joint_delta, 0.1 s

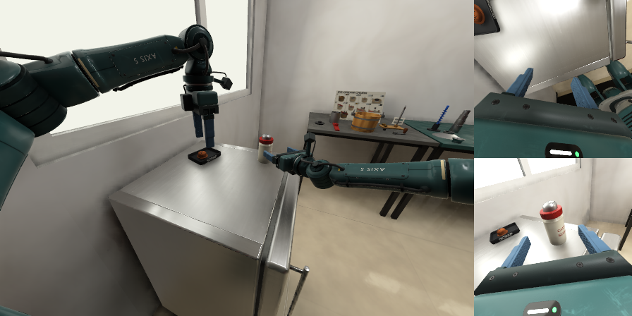R joints 104 26 -121 87 -15 -28 -54, 685 -36 940, 86 49 -14, 50 -87 0, 95. L joints 122 30 -99 73 -65 106 -5, 504 183 1052, -1 0 -100, -76 -65 0, 75. Torso joints 252. Base. Camera 119 17 1208, 87 17 -47, 19 -98 0

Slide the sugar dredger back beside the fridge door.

R545537484569529486483500 B500500500
